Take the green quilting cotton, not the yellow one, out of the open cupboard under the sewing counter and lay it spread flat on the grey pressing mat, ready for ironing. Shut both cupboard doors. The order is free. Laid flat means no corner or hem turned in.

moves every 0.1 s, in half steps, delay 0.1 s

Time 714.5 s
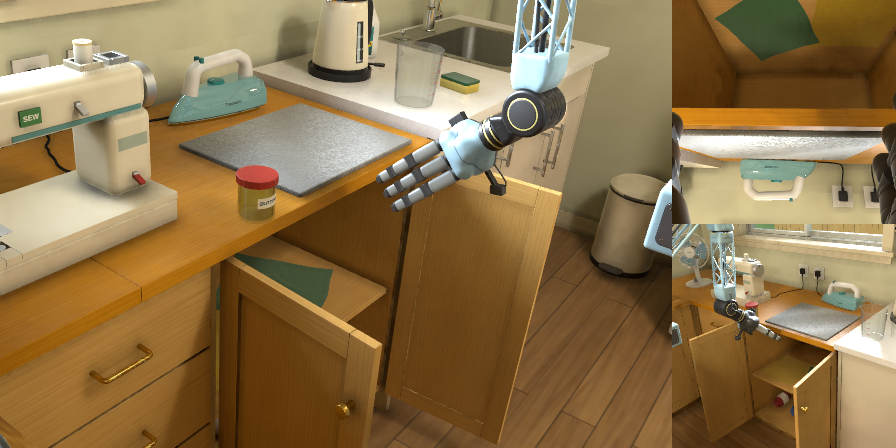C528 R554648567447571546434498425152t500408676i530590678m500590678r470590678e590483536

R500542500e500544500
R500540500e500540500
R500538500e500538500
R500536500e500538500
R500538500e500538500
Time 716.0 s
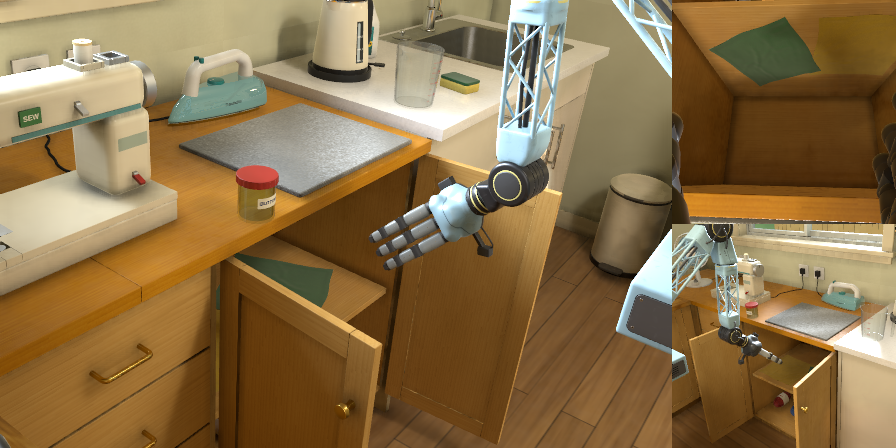C528 R554680567447571546434498425152t500408676i530590678m500590678r470590678e590515536

R500538500e500540500
R500540500e500540500
R500542500e500542500
R500540500e500542500
R500538500e500540500
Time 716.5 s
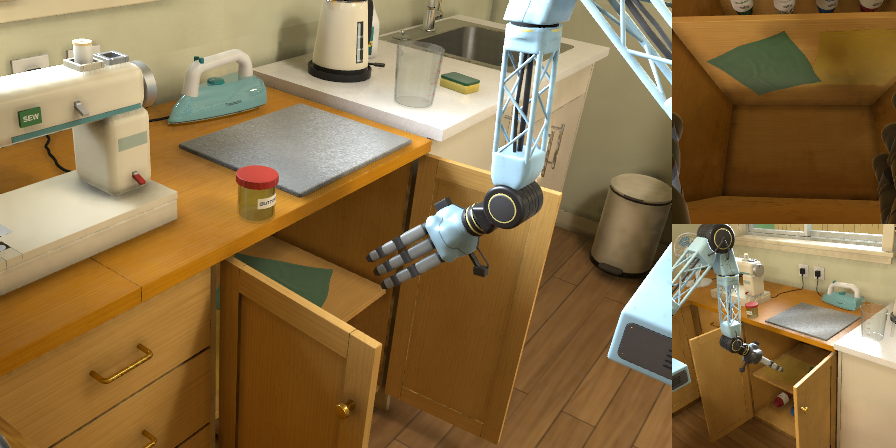C528 R554691567447571546434498425152t500408676i530590678m500590678r470590678e590526536

R500538500e500538500
R500538500e502538498
R500540500e502540500
R500540498e500542500
R500540500e500540500
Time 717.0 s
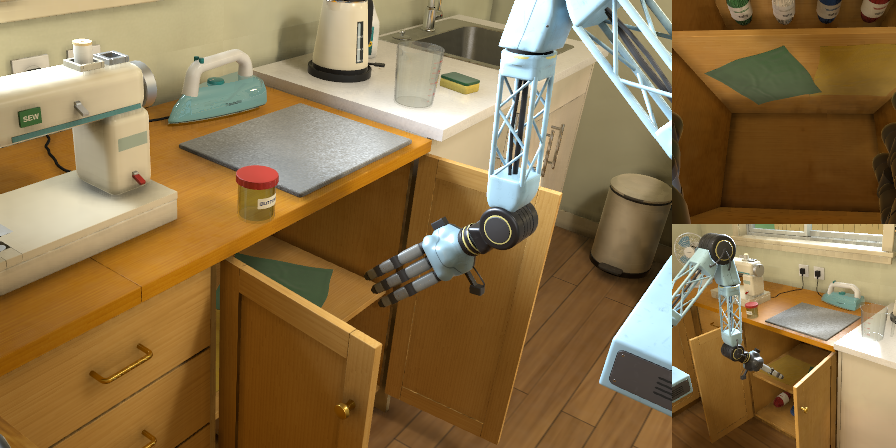C528 R554702567447571546434498425152t500408676i530590678m500590678r470590678e590537536

R500540500e500540500
R502538500e502538498
R500532500e505532495
R500524500e507526495
R500518500e504518497
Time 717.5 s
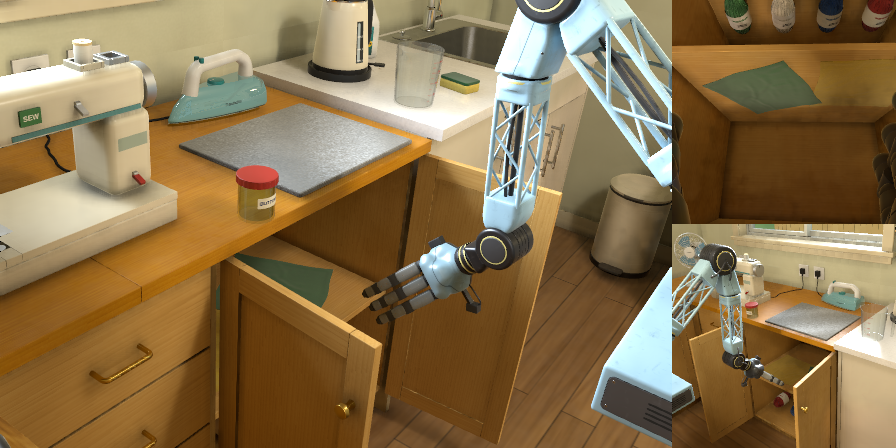C528 R554712567447571546434498425152t500408676i530590678m500590678r470590678e591546535

R500510500e502512500
Re500506500
hold
hold
R498504502498502502500
R493516507496506511500t500503500i500496500m500496500r500496500
